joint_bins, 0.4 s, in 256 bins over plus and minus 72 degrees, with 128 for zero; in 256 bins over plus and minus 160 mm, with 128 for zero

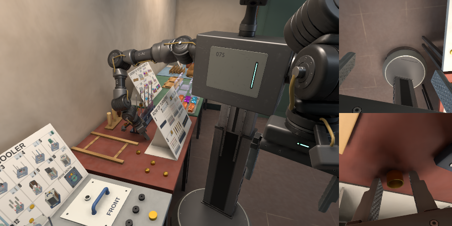R joints 41 76 -104 106 -49 -3 141, 117 -468 18, -41 22 -88, -49 -87 0, 39. L joints 129 21 -128 84 -72 38 147, 581 251 465, 0 0 -100, 0 -100 0, 110. Torso joints 835. Camera 917 219 747, -74 -48 -47, -56 83 3

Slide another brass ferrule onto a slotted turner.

128 128 128 128 128 129 128 0 128 128 128 128 128 128 128 255 128
